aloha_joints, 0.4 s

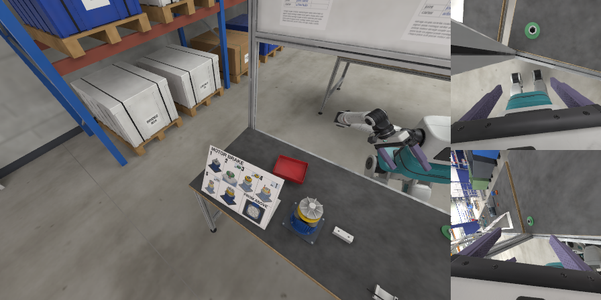R joints 49 102 -6 102 -37 86 -106, 357 -337 264, 45 66 -60, -55 -33 -77, 128. L joints 125 6 -68 83 -54 115 -88, 304 -14 235, 0 0 -100, 0 -100 0, 128. Torso joints 205. Base. Camera 1034 -901 989, -62 -25 -74, -28 95 -9
[2.188, 0.100, -1.190, 1.444, -0.950, 2.010, -1.531, 1.00, 0.854, 1.779, -0.109, 1.789, -0.642, 1.494, -1.843, 1.00, 0.205, 0.000, 0.000, 0.000]

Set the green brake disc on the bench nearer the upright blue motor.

[2.188, 0.101, -1.193, 1.446, -0.949, 2.007, -1.532, 1.00, 1.101, 1.487, -0.326, 1.829, -0.614, 1.394, -1.511, 1.00, 0.206, 0.000, 0.000, 0.000]
